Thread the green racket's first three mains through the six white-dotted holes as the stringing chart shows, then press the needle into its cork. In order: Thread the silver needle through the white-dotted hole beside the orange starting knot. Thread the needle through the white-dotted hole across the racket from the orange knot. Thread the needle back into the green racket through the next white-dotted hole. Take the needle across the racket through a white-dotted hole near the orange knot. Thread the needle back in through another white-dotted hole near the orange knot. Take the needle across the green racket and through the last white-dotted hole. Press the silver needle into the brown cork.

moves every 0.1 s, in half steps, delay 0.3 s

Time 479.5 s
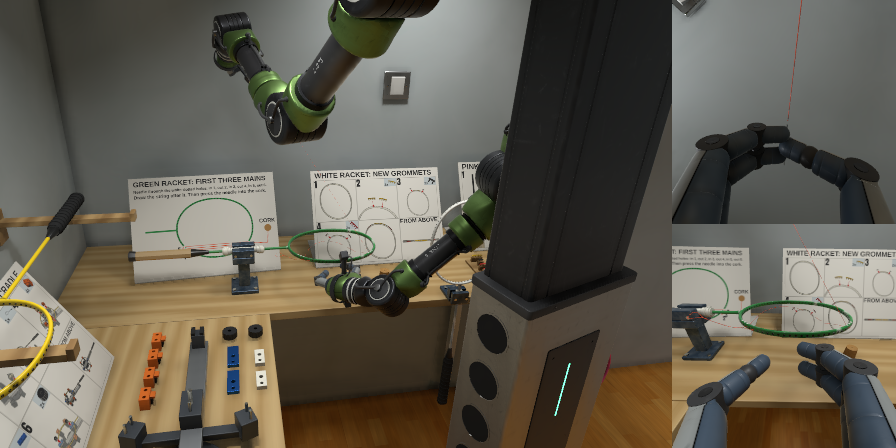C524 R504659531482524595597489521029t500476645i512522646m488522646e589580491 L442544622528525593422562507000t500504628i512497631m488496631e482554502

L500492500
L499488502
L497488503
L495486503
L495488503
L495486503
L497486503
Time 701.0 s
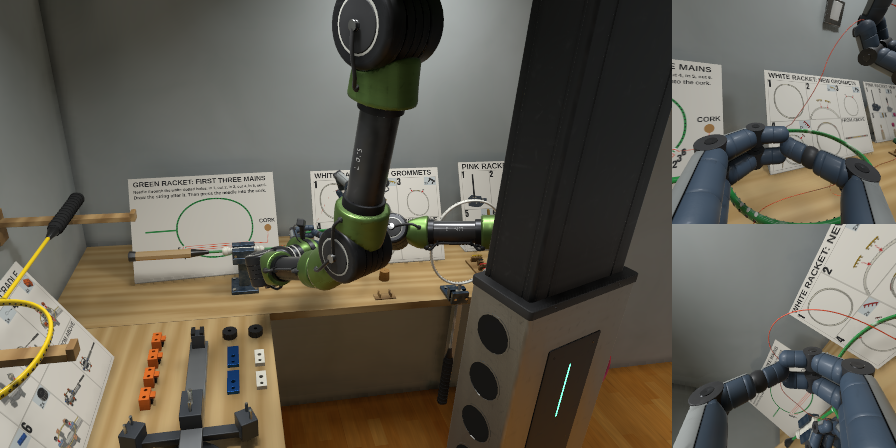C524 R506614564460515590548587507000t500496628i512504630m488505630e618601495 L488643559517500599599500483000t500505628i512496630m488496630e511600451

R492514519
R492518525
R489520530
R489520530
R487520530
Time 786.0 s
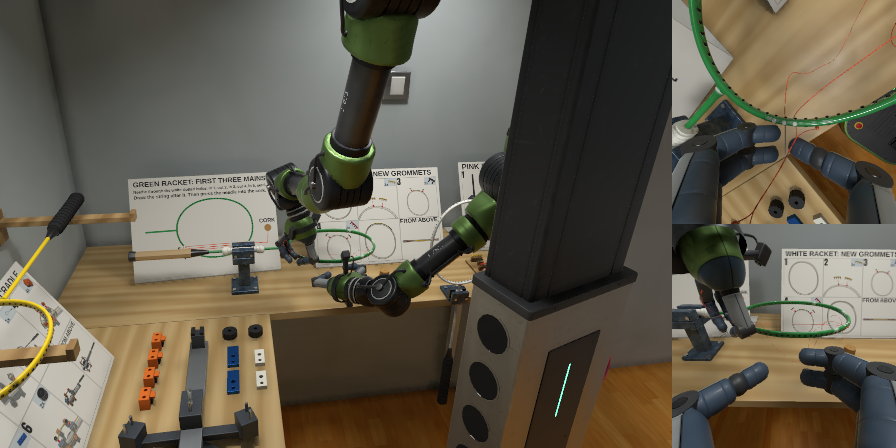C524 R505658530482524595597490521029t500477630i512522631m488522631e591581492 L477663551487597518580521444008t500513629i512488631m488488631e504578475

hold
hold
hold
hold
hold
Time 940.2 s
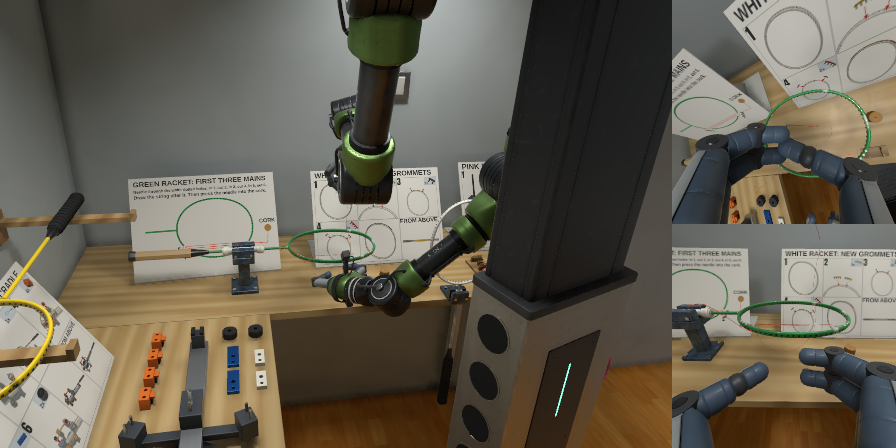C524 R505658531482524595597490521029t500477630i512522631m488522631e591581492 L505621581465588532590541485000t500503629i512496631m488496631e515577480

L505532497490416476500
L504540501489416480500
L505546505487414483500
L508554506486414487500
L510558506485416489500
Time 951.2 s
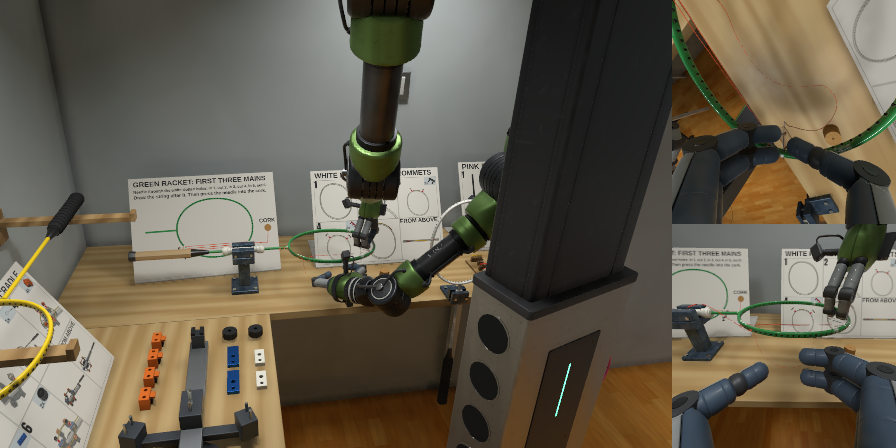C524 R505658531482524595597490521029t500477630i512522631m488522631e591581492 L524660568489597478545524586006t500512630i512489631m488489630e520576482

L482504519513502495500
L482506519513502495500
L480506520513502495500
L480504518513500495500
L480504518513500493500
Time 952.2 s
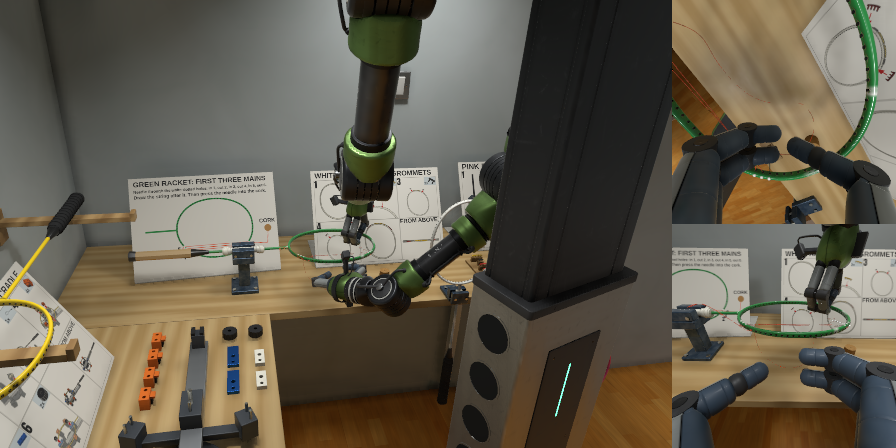C524 R505658530482524595597490521029t500477630i512522631m488522631e591581492 L517660575496600493547508588006t500512630i512489631m488489630e516576481

hold
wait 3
L502500499
hold
hold
hold
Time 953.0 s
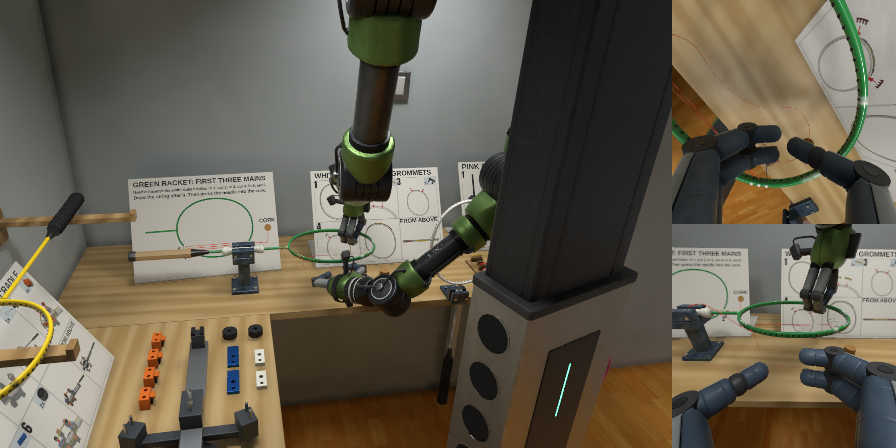C524 R505658530482524595597490521029t500477630i512522631m488522631e591581492 L516660576498600497548504588006t500512630i512489631m488489630e515576481

hold
L501502496
L500508492
L499512490
L497512490
L499510490
L502508491
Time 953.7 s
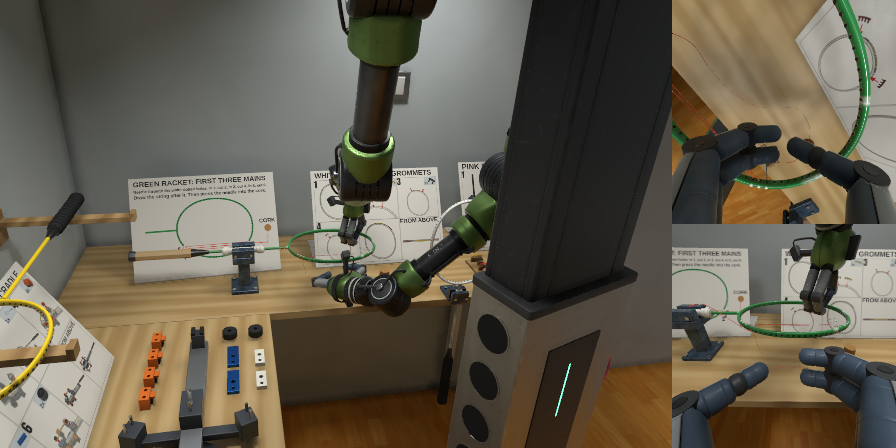C524 R505658531482524595597490521029t500477630i512522631m488522631e591581492 L516660576498600497548504588006t500512630i512489631m488489630e516576481

L506506492
hold
L509500496
L509500496
L509498496
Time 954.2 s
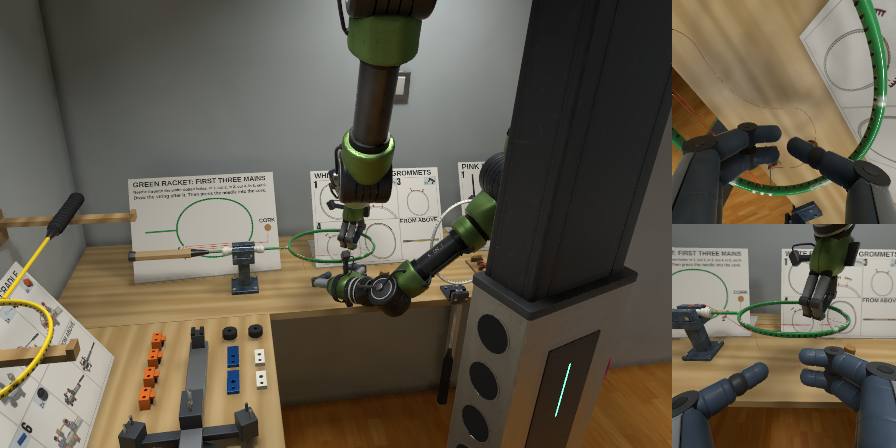C524 R505658530482524595597490521029t500477630i512522631m488522631e591581492 L516663575498600497548504588006t500512630i512489631m488489630e515577480

L509498494
L511498493
L513498493
L514500492
L515500494
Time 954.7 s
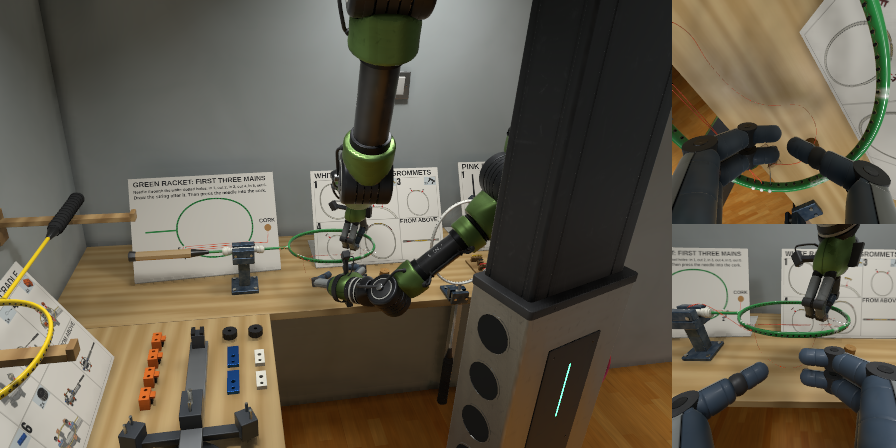C524 R505658531482524595597490521029t500477630i512522631m488522631e591581492 L517663574498600497548504588006t500512630i512489631m488489630e516577479

L515502494
L515500494
L514500492
L514498492
L514498492
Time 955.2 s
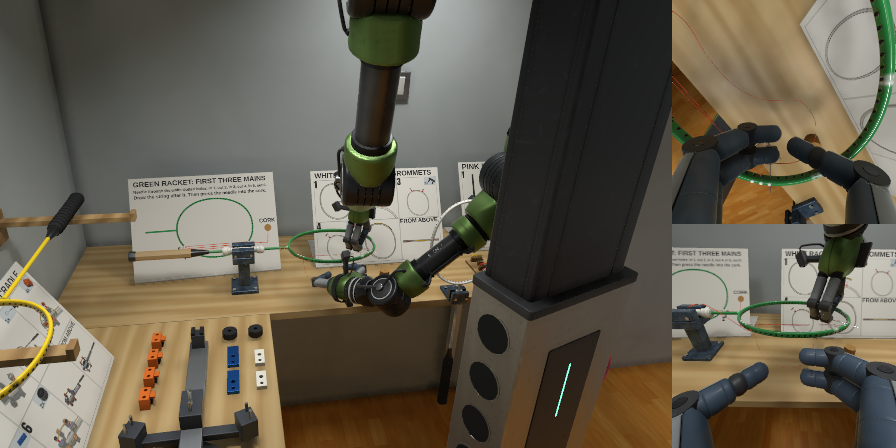C524 R505658530482524595597490521029t500477630i512522631m488522631e591581492 L520663573497600497548504588006t500512630i512489631m488489630e517577478

L514498492
L513500493
L511502493
L511502495
L511502495
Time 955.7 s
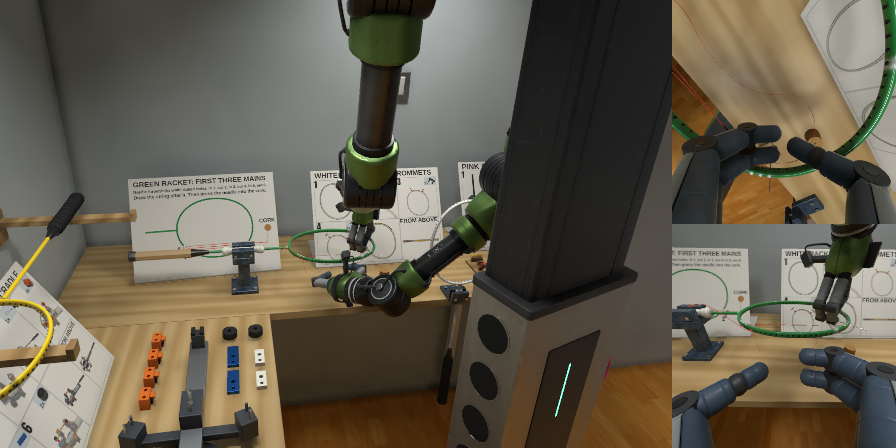C524 R505658530482524595597490521029t500477630i512522631m488522631e591581492 L522663572498600497548504588006t500512630i512489631m488489630e518578477

L509502496
L507500494
L505500495
L505500497
L505500497
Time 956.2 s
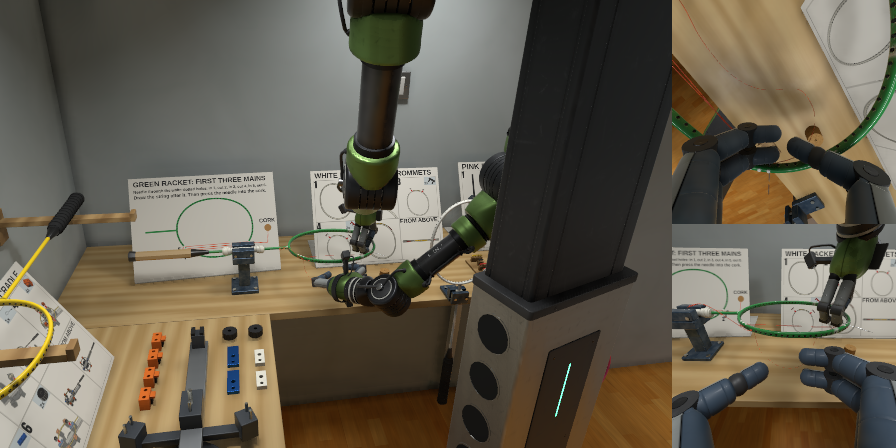C524 R505658531482524595597490521029t500477630i512522631m488522631e591581492 L524664571498600497548504588006t500512630i512489631m488489630e518578476

hold
hold
Lm500501500
hold
L504498499500506500500
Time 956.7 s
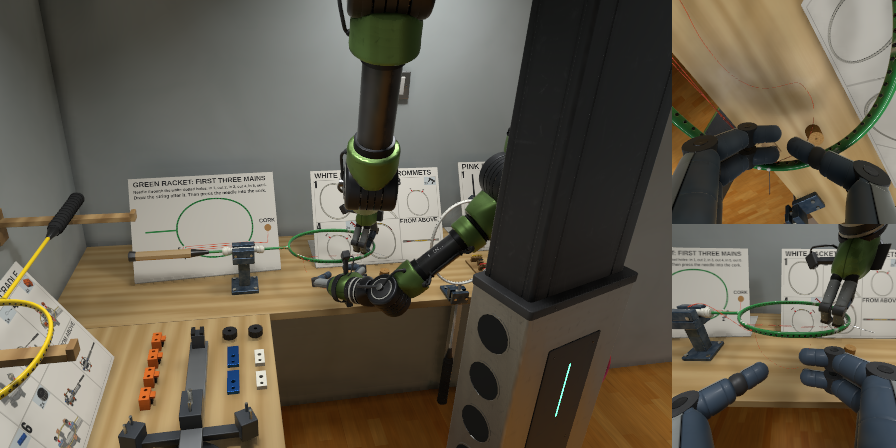C524 R505658530482524595597490521029t500477630i512522631m488522631e591581492 L525664571498600497548504588006t500512630i512489631m488489630e518578476

L504498499500514500500
L506498498500518500500
L508498498500520500500
L508500498500516500500
L508502498
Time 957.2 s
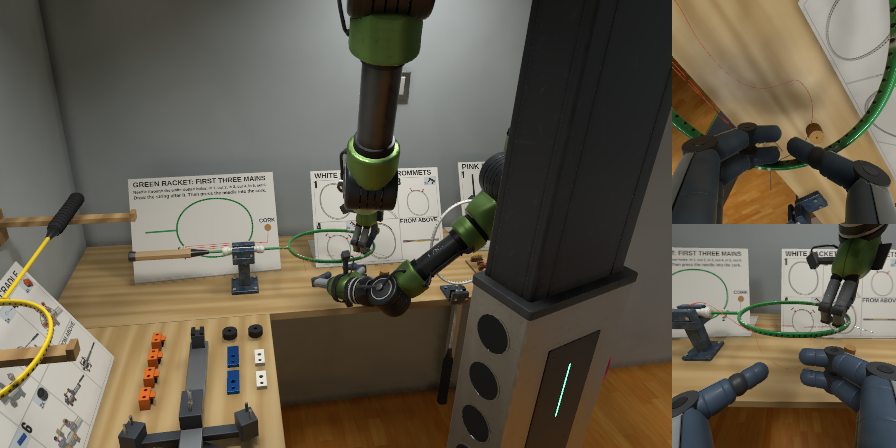C524 R505658530482524595597490521029t500477630i512522631m488522631e591581492 L525664571498600497550504586005t500511630i512489631m488489631e518578476

L502500499500500500500t500502501
L501500498500498500500
hold
hold
L502500499t500502501
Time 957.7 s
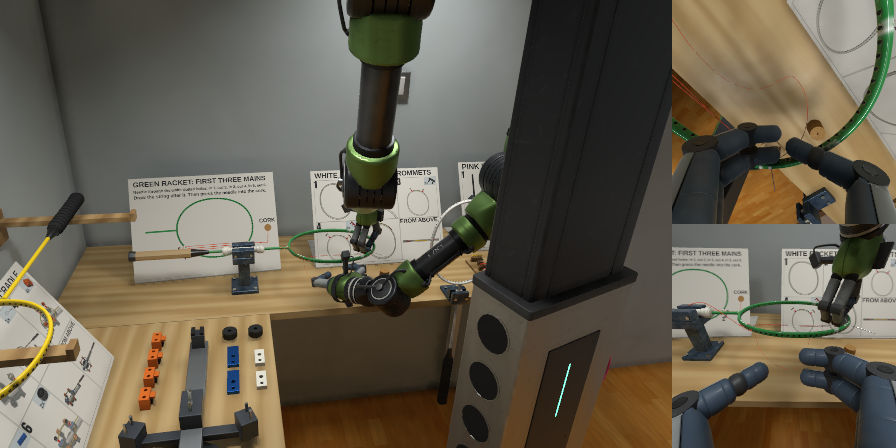C524 R504658530482524595597490521029t500477630i512522631m488522631e591581492 L525664571498600497557503582004t500510629i512489631m488490630e518578477

hold
Lt500503501
L502500499498502501500t500504501i500499500m500498500
L501500502498504501500t500504502
L497496505498506501500t500504502
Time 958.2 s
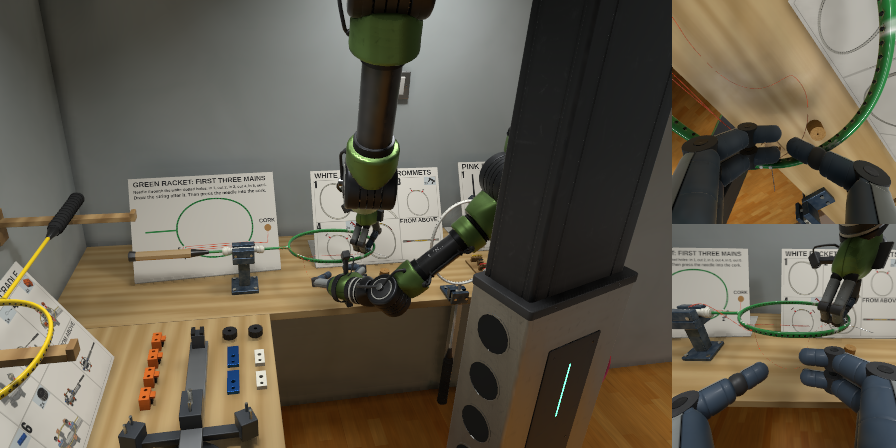C524 R505658530482524595597490521029t500477630i512522631m488522631e591581492 L525664571498600498557503582005t500511629i512489631m488490630e518578476

L496488507501502502500t500504502
L497476505501494502500
L501466502501486502500
L505460497500480500500t500498499
L515464488497482505500
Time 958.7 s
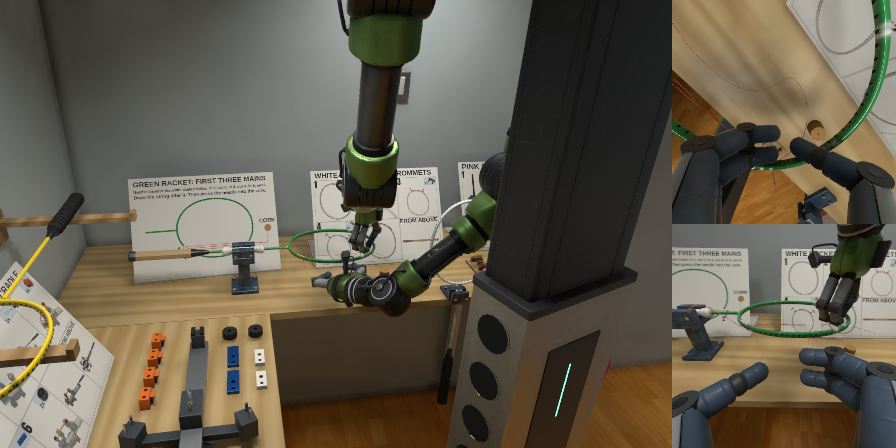C524 R505658530482524595597490521029t500477630i512522631m488522631e591581492 L525663571498600497559504581009t500514630i512488631m488488630e518578477

L527476476494488510500
L538488470491494515500
L543496466489498515500
L544502464489500515500
L542506464489500513500
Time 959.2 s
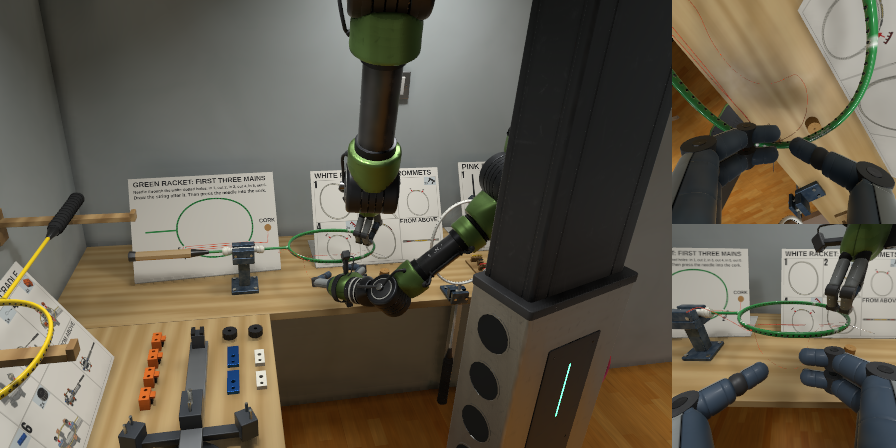C524 R505658530482524595597490521029t500477630i512522631m488522631e591581492 L526657570496600496550506586009t500514630i512488631m488488630e519579474

L531510469492500510500
L517516477
L505516486
L500512494
hold
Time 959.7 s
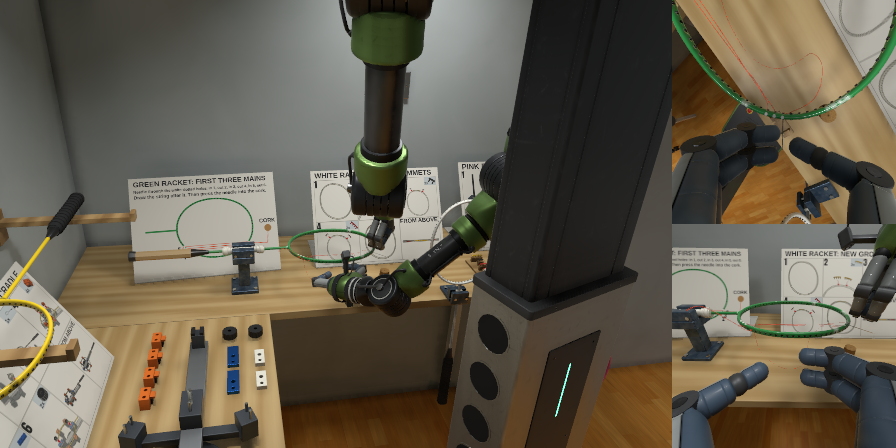C524 R505658531482524595597490521029t500477630i512522631m488522631e591581492 L534658563486598489549517586009t500514630i512488631m488488630e522580472

hold
hold
L501504498501498502500
L501508498
L501510498501496502500
L499510498502494501500
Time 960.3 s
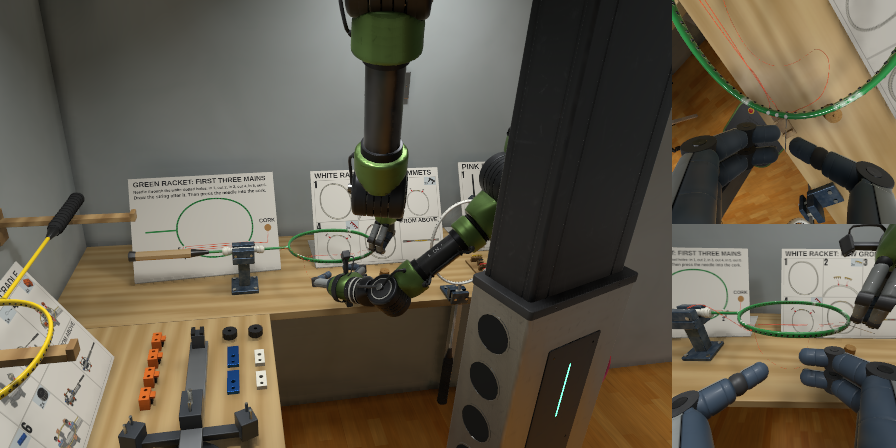C524 R505658531482524595597490521029t500477630i512522631m488522631e591581492 L534660562486598488548517586009t500514630i512488631m488488630e522580471

L499510498
L499510498502496501500
hold
L500502500501498502500
L500500500
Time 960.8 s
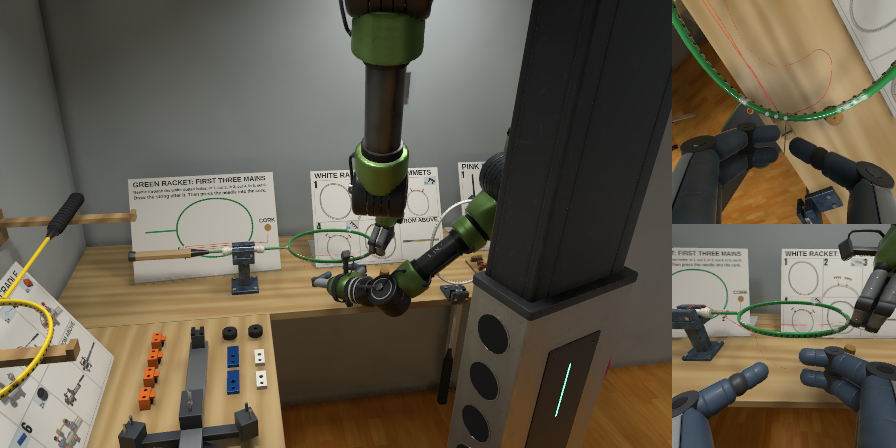C524 R505658531482524595597490521029t500477630i512522631m488522631e591581492 L534661562485598488546517587009t500514630i512488631m488488630e523580471

hold
hold
hold
hold
Lt500495500i500505500m500505500
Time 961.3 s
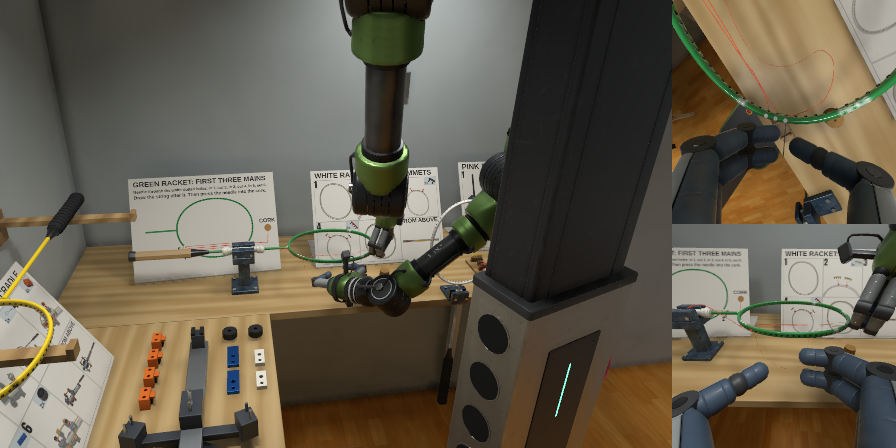C524 R505658531482524595597490521029t500477630i512522631m488522631e591581492 L534662562484598488545517588009t500514630i512488631m488488630e523580472

L499500498
Lt500495500i500505500m500505500
Lt500495500i500505500m500505500
L499498498t500498499i500502499m500501499
Lt500496497i500503498m500503498
hold
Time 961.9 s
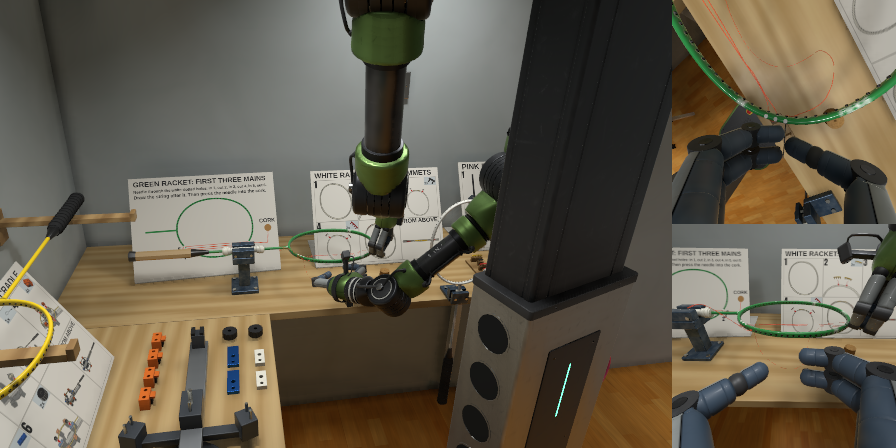C524 R505658530482524595597490521029t500477630i512522631m488522631e591581492 L534662562484598489545517588001t500510630i512492631m488492631e523580472

Lt500497499i500503499
Lm500502500
hold
Li500502499
hold
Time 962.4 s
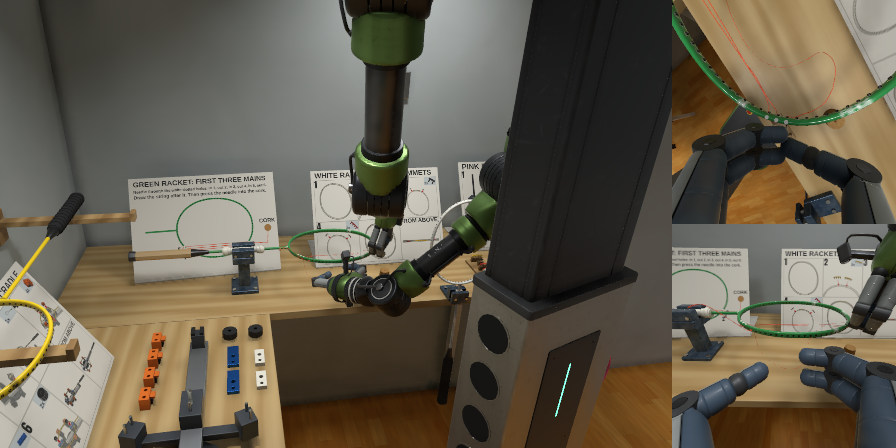C524 R505658531482524595597490521029t500477630i512522631m488522631e591581492 L534663562484598488545518588000t500505628i512495630m488495629e523580472

hold
L499498498499502496500
L499496498496504493500
L499494498496506491500
L502494499496506493500
